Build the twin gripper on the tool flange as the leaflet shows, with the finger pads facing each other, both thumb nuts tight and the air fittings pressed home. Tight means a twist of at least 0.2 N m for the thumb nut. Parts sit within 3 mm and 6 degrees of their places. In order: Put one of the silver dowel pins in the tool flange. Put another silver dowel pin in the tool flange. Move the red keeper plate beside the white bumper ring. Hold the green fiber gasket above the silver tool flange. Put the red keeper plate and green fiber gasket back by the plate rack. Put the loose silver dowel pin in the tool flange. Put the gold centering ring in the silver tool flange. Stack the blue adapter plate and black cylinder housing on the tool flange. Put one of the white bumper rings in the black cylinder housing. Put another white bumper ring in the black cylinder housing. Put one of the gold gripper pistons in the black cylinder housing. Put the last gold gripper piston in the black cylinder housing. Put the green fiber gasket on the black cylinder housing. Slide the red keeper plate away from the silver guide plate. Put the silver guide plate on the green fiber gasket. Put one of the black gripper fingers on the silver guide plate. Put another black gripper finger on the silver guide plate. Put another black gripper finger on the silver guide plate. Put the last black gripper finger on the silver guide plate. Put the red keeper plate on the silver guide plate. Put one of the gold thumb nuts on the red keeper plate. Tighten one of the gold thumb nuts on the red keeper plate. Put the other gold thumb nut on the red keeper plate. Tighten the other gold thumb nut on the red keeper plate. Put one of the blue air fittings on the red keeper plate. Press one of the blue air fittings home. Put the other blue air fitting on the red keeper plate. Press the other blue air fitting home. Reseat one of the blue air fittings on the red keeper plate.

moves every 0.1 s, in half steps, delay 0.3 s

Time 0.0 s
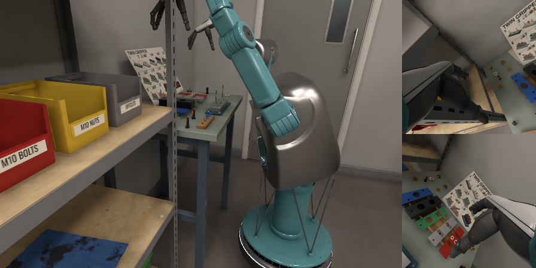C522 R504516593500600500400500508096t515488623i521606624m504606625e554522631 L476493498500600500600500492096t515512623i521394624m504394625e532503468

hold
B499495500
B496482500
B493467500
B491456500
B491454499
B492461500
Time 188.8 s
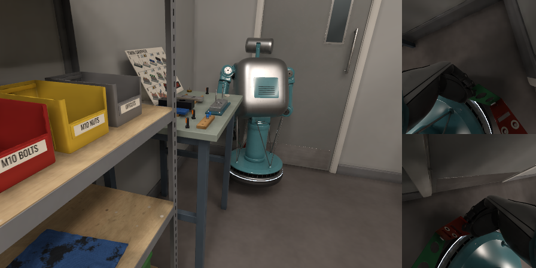C522 R627709792459590484588543520000t515540624i523553625m507552625e685643758 L585717781562578513576437517000t514458623i523451625m505449624e542637720

R500458500e498458496 L500460500e500462496
R499460498e498458496 L501460497e501462497
R499460498e498458496 L501460497e501462497
R499460498e497458495 L499460498e501462497
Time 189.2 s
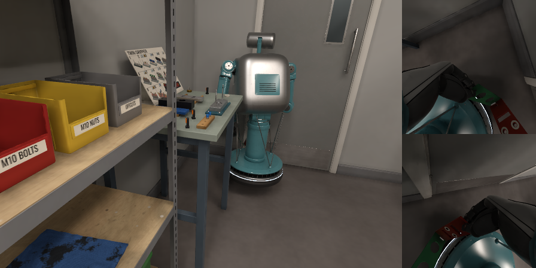C522 R627700792459590484588543520000t515540624i523553625m507552625e684634757 L585708781562578513576437517000t514458623i523451625m505449624e542629720

R501468497e497458495 L499466498e504464498
R501480497498500501500e496464497 L501480497e505470502
L501494497
hold
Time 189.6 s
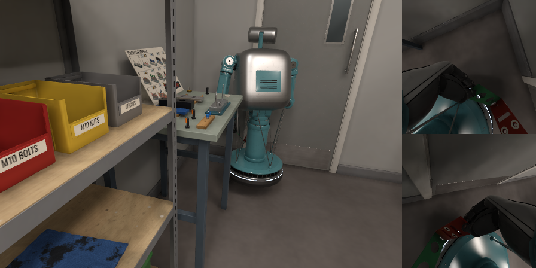C522 R627691791459590484588543520000t515540624i523553625m507552625e684624756 L585699781562578513576437517000t514458623i523451625m505449624e542621719

Lt504471485m500514492
L500496500500500500500
L500498500
hold
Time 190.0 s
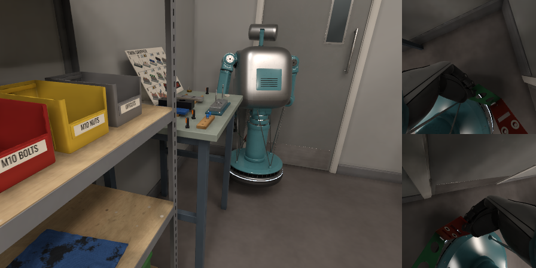C522 R627690791459590483588544520000t515540624i523553625m507552625e683620755 L585698780562578512576437517000t514458623i523451625m505449624e543617719

L501500502497498499500
R498498501498500501500 L501500502495496498500
R499498503497500499500 L499498503495496498500
R498498505497500499500 L499498503495496498500
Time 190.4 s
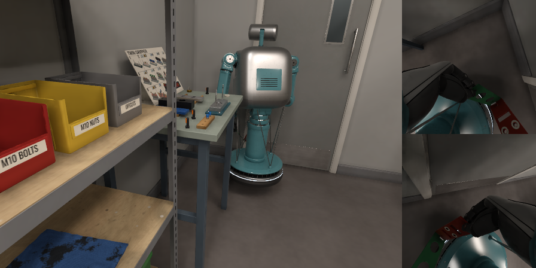C522 R627690791459590483588544520000t515540624i523553625m507552625e683620755 L585698780562578512576437518000t514458623i523451625m505449625e543617719

R498498505496500500500 L499500503495498498500
L499500503496498500500
R499498503 L499500503497500499500
L501500502
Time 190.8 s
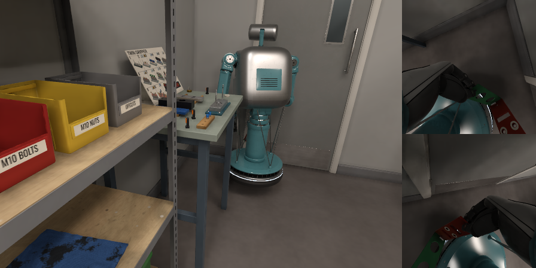C522 R626690792460590481588544519000t515540624i523553625m507552625e682620756 L585698781562578511575437522000t514458623i523451625m505449625e544618720

R499500503498500501500
R500500500
hold
hold
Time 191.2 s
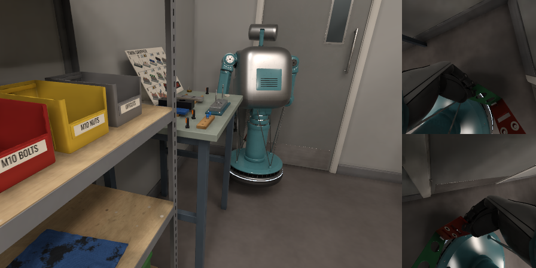C522 R626690792460589480588544518000t515540624i523553625m507552625e682620757 L585698781563578509574437523000t514458623i523451625m505449625e544618721

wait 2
R500496500 L498496501
R499488503e498488501 L499488503e500490500
R499478503e497476499 L499478503e500480500
R498468501e497466499 L501468502e502470499
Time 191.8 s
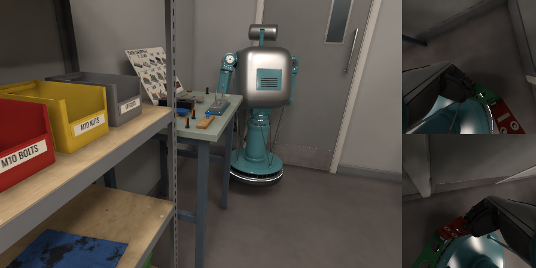C522 R626690792460589480588544518000t515540624i523553625m507552625e682620757 L585698781562578509574437523000t514458623i523451625m505449625e544618721

R500462500502500499500e498460496 L500462500e501464497
R501452502e500456496 L500454500e500460496
R500446500e500456496 L500446500e499460494
R500452500e500456496 L500452500e498460496
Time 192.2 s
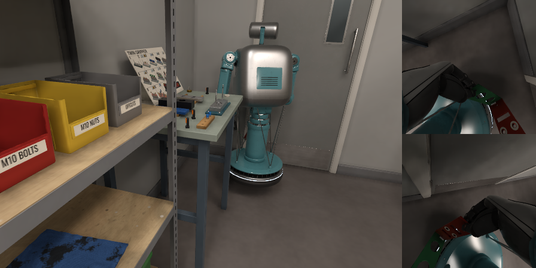C522 R626685792460589480588544518000t515540624i523553625m507552625e681616757 L585693781562578509574437523000t514458623i523451625m505449625e544614721

R500456500e497456495 L500456500e494460501
R500458500e497456495 L501458502502500499500t505470485i494521488m499515491e489460505
R500458500e498456496 L500458500e487458506
R500460500e498456496 L500460500500500500500m499514492e493458503
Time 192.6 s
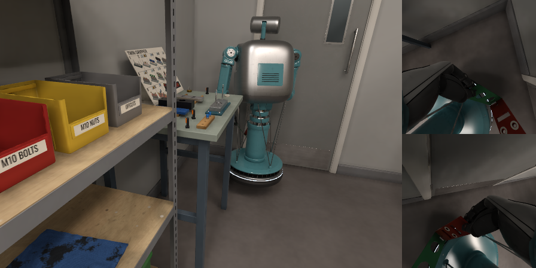C522 R626674793460590481588543519000t515540624i523553625m507552625e681606756 L585683781562578509574437523000t514458623i523451625m505449625e544605721

R500458500e498456496 L500460500m498511493e498460501
R500460500e498456496 L500460500e500460500
R500458500e498456496 L500458500e502460499
R500458500e498456496 L500460500e502460499
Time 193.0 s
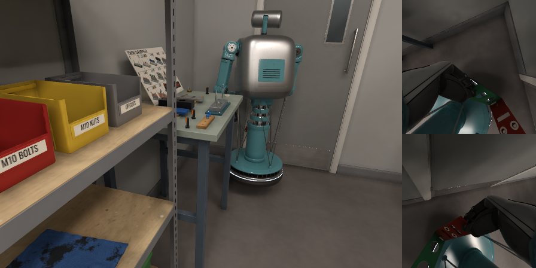C522 R626665793460590481588543519000t515540624i523553625m507552625e680596755 L585673782562578510574437523000t515459623i523451625m507449624e542596721

R500460500e498456496 L499462498e502460499
R500460500e498456496 L500460500e502460499
R500458500e498456496 L500458500e504460498
R500460500e498456496 L500460500e504460498
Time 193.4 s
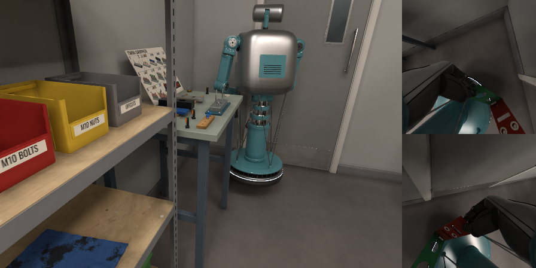C522 R626655793460590481588543519000t515541624i523553625m507552625e680584754 L585663782562578510574437523000t514458623i523451625m508449624e543585721

R499460498e498456496 L501460497t505470484i495520489m497512494e502460499
R499460498e498456496 L502460499e502458499
R500458500e498456496 L500458500t506470484m498513493e502458499
R500460500e498456496 L500460500i495520489m500517489e503458501
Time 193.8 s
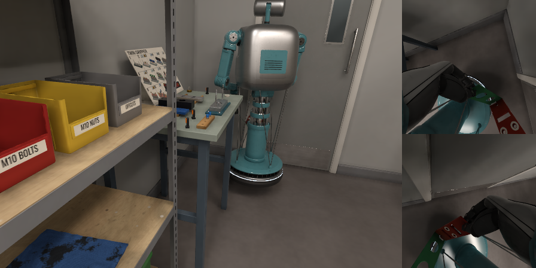C522 R626648793460590481588543519000t515541624i523553625m507552625e679577754 L585656782562578510574437523000t514458623i523451625m508449624e543579721

R500458500e498456496 L500460500e502458499
R500458500e498456496 L500460500m499515491e503458501
R500458500498500501500e499456498 L500458500m498513492e502458499
R500462500e497456499 L501462497e504458500
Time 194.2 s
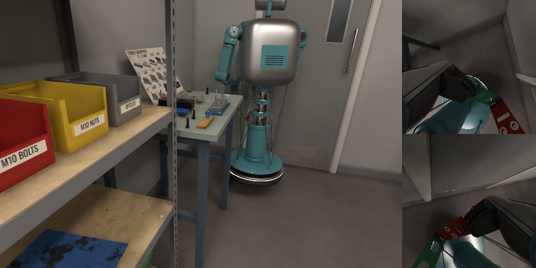C522 R626639792460590481588543519000t515541624i523553625m507552625e678568753 L585647781562578510574437523000t514458623i522451625m505449625e543570721

R500470500e495456498 L501470497m498512493e505458502
R499478498e495464498 L500478500e506466504
R499488498 L500488500498500501500
Lm500516490
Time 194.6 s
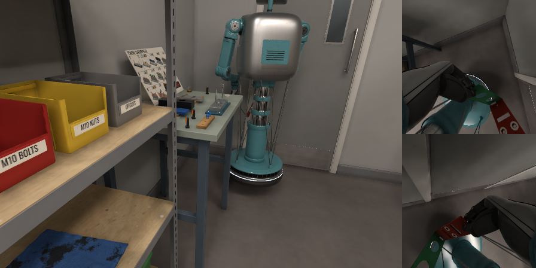C522 R626630792460589480588544518000t515540624i523553625m507552625e678558753 L585638781562578510574437523000t515458623i523451625m508449624e544560721

hold
hold
Lm499515491
hold
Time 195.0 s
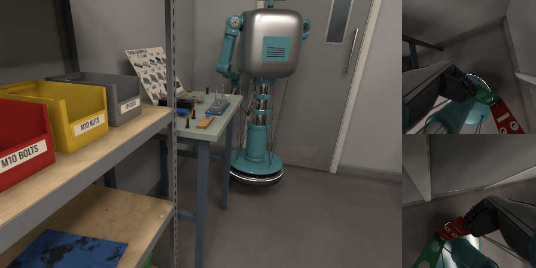C522 R626627792460589480588544518000t515540624i523553625m507552625e677553752 L585636781562578509575438524000t514458623i523451625m504449624e545556721

L500498500499498498500m499514492
Lm498513493
R499498503498500501500 L499498503497498499500
L500500504495496498500m499515491
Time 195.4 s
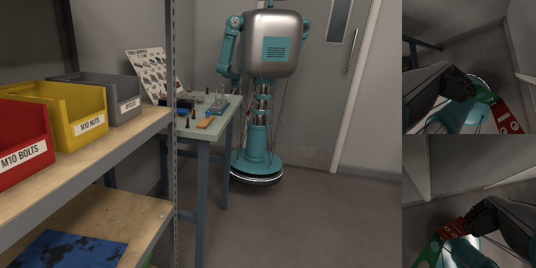C522 R626627792460589480588544518000t515540624i523553625m507552625e677553752 L585635781562578509575438524000t515458623i523451625m507449624e545556721

R498498505496500500500 L500500504495496498500
R498500505 L501498502495498498500
R500500504497498499500 L502498504m498513492
L500500504497500499500
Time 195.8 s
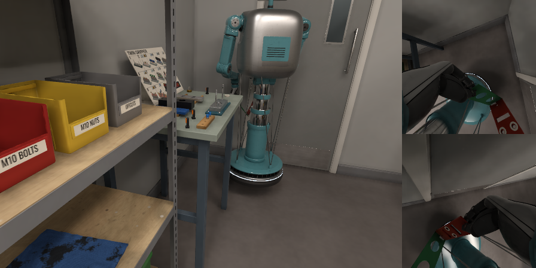C522 R626627792460589479588544518000t515540624i523553625m507552625e677553753 L585635781562578509574438527000t514458623i523451625m506449625e545556722

R498498501498500501500
hold
hold
hold
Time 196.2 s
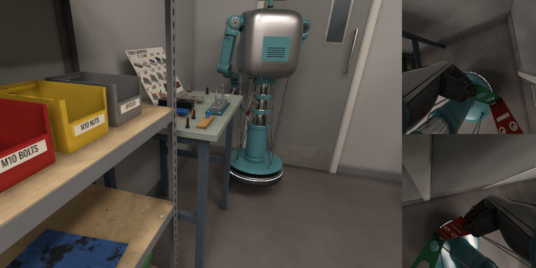C522 R626627793461589477588543518000t515540624i523553625m507552625e676553754 L585635782563577507573438529000t515458623i523451625m507449625e546556724

R500498500 L500498500
R500494500e500492500 L500494500e498492501
R500486500e498484501 L500486500e500484500
R500478500e497478499 L500480500e502478499
R500472500e497472499 L502474499e502474499
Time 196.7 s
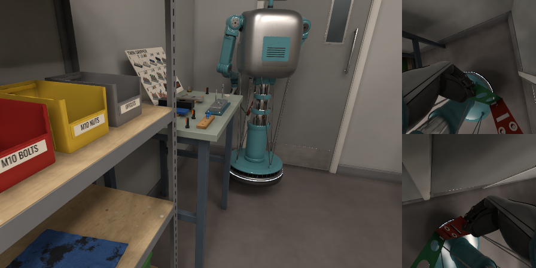C522 R626627793460589477588544517000t515540624i523553625m507552625e675553754 L585635782563577507573438530000t515458623i523451625m507449625e546556724

R500468500t502529486i497486493e497464499 L500468500e500466500
R500462500e497458499 L500460500e502460499
R500454500e499456498 L500456500e501458497
R501448502e501456497 L500450500t507470484e498458496
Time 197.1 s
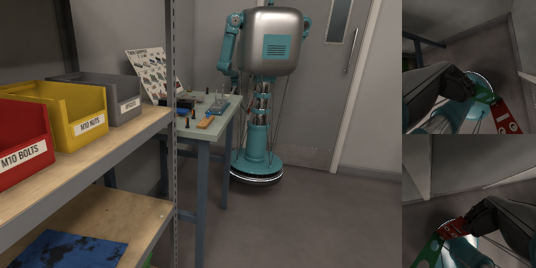C522 R626622793460589477588544517000t515540624i523553625m507552625e675546754 L585630782563577507573438530000t515458623i523451625m507449625e546550724

R501450502e501458497 L500450500e498458496
R500454500e501458497 L499454498e499458498
R499458498e499456498 L500458500e502458499
R500460500e497456499 L500460500e502458499
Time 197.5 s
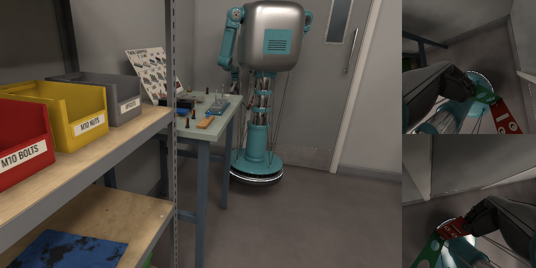C522 R626613793460589477588544517000t515540624i522552624m507551624e675539754 L585621782563577507573438530000t515458623i523451625m507449625e546543724

R500460500e497456499 L500460500e502458499
R500458500e500456500 L500458500e500458500
R500456500e500456500 L500458500e500458500
R503460501e499458498 L500460500e500458500
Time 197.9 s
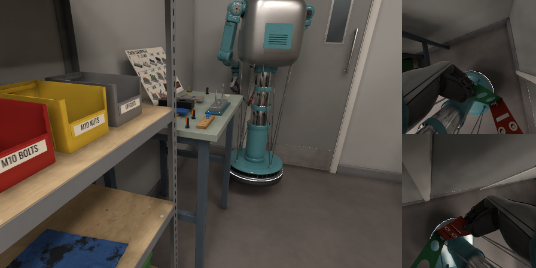C522 R626602793460589477588544517000t515540624i522552624m507551624e674527753 L585610782563577507573438530000t515458623i523451625m507449625e547531723

R500460500e499458498 L500458500e502458499
R500458500e499458498 L500458500e502458499
R500456500e500458500 L500458500e500458500
R500458500e500458500 L500460500e500458500
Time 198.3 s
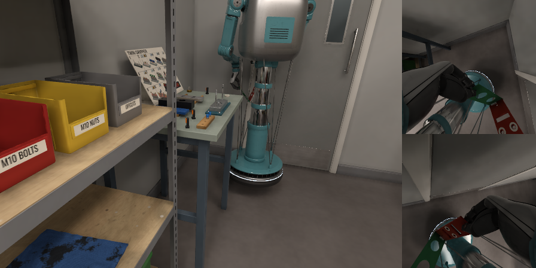C522 R626594794460589477588544517000t515540624i522552624m507551624e674520753 L585602782563577507573438530000t515458623i523451625m507449625e547524723

R500460500e498458501 L500460500e500458500
R500462500e497458499 L500460500i495519490m498514492e502458499
R500458500e499458498 L500458500e502458499
R499456498e500458500 L500458500e500458500
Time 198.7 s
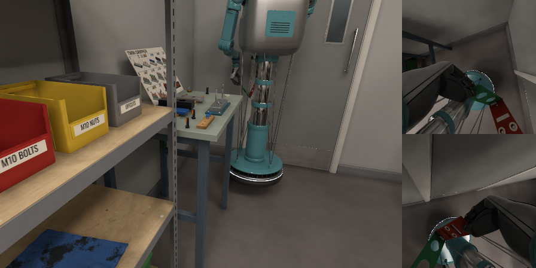C522 R626585793460589477588544517000t515540624i522552624m507551624e674511753 L585593782563577507573438530000t515458623i523451625m507449625e547515723

R499458498t501530485m498483489e500458500 L502460499m499515491e500458500
R500462500e498458501 L500462500e500458500
R500458500e500458500 L500458500e500458500
R500458500e500458500 L500458500e500458500
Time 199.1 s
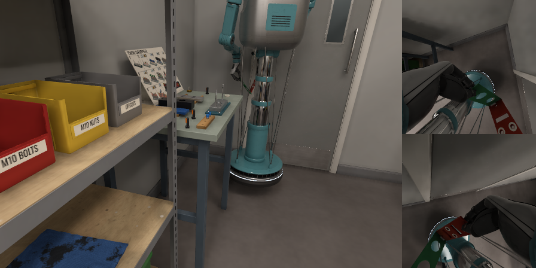C522 R626575793460589477588544517000t515540624i522552624m507551624e674499753 L585583782563577507573438530000t515458623i523451625m505449624e547504723

R500458500e500458500 L499458498e500458500
R500456500i498485493m499484490e500458500 L500456500e500458500
R500458500e498458501 L500460500e500458500
R500460500i498486493e498458501 L500460500e501458502
